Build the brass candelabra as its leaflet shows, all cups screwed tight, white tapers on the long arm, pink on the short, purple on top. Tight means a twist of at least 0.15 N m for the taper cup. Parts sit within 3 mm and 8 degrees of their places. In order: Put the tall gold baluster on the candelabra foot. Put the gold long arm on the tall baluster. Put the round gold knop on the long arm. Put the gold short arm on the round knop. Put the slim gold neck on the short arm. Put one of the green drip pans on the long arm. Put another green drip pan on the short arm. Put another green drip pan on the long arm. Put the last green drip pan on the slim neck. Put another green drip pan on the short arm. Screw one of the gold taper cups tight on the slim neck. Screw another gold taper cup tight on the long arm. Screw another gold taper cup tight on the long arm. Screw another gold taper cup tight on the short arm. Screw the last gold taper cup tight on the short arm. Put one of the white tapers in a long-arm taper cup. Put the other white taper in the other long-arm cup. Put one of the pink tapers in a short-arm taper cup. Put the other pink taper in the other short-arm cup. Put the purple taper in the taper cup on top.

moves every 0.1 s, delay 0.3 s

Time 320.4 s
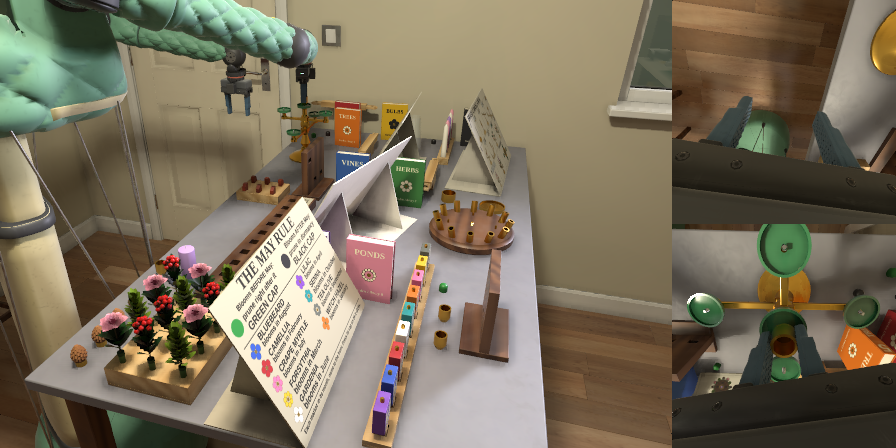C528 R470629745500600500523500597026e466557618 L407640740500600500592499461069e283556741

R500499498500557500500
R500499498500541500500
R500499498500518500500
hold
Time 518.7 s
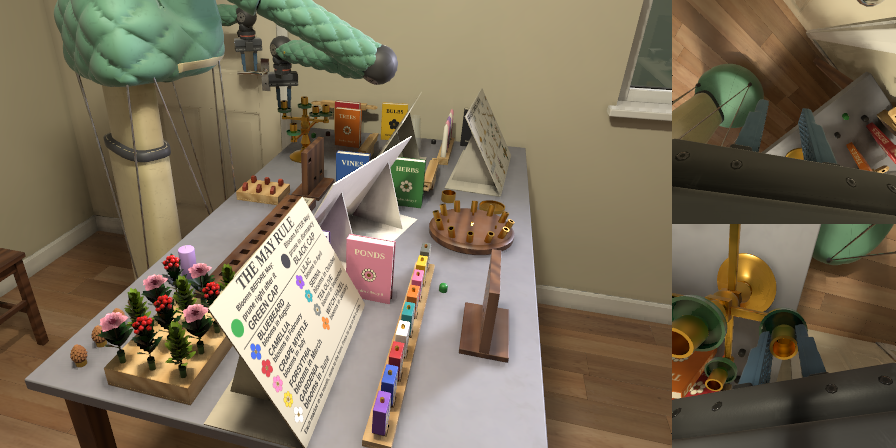C528 R450636751500600500400500494027e531578654 L408616821501600500596499527036e286556854

R501498498500561500500
R500499498500560500500
R500499498500561499500
R500499498500558500500
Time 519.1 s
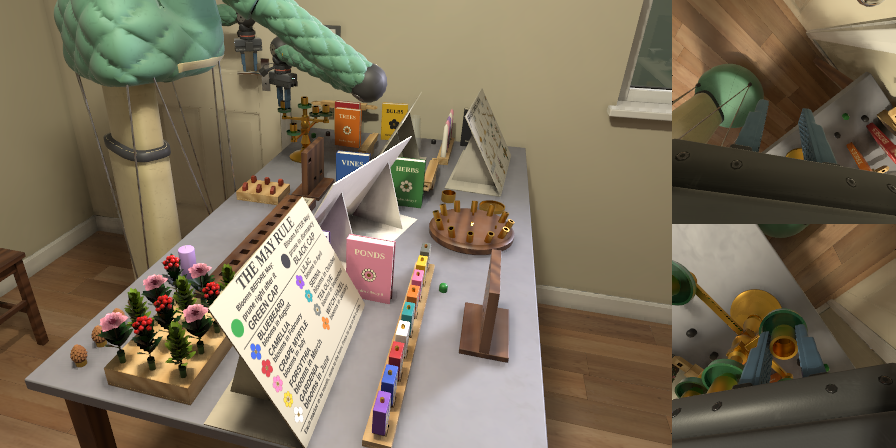C528 R450636751500600500432500573027e522591648 L408616821501600500596499527036e286556854

R500499498500539500500
R500499498500517500500
hold
hold
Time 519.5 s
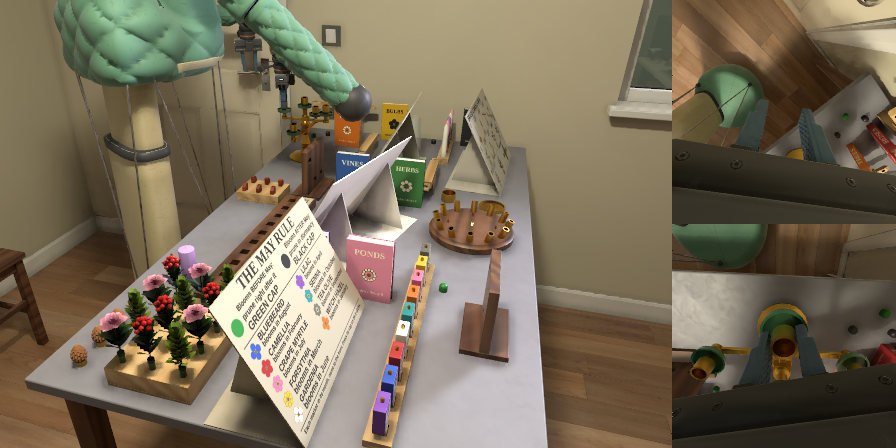C528 R450636750500600500511500599027e511604643 L408616821501600500596499527036e287557854

R500499498500500500500
hold
hold
hold
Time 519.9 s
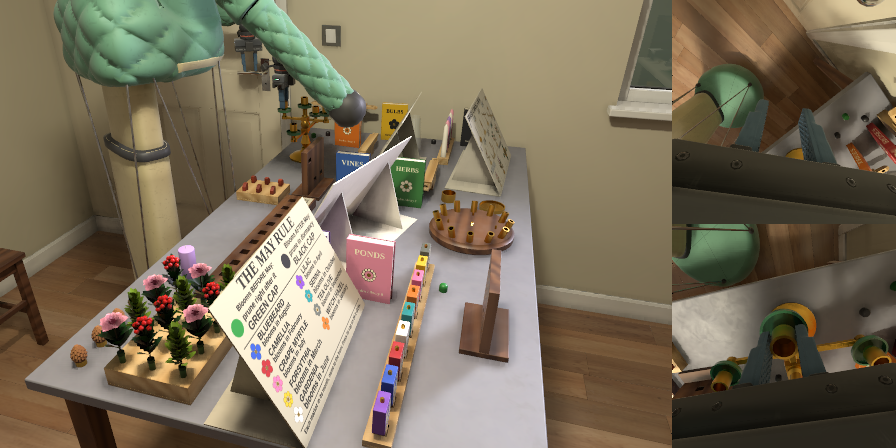C528 R450636750500600500526500596027e508607642 L408616821501600500596499527036e287557854

R500499498500474500515
R501499498500449500508
R501499497500438499500
R500499498500438499500
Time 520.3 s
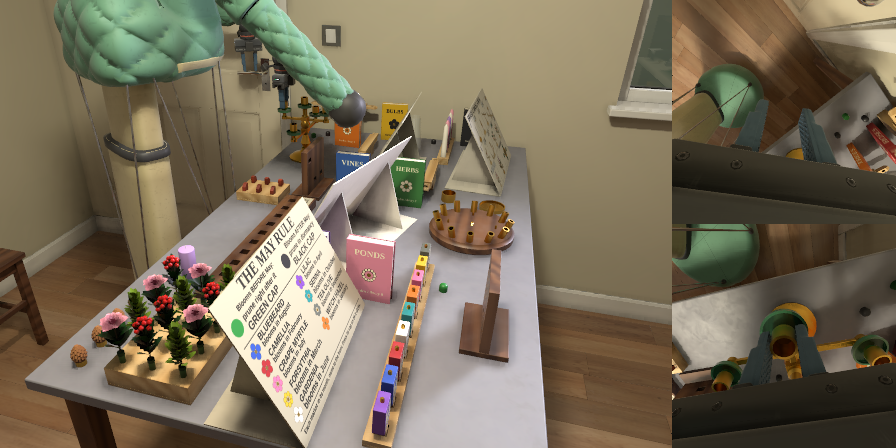C528 R450636750500600500524500597027e508607642 L408616821501600500596499527036e287557854

R499498499500439500500
R499498499500439501500
R499498499500440500500e523467517
R499498499500440500500
